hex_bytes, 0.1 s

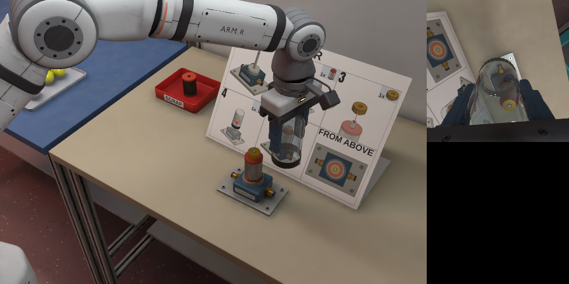R 124 596 667, 0 100 0, -78 0 -63, 55. Base. Camera 799, -2 67 74, 100 3 0

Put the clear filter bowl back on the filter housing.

7677EF7F280680158F970800800800
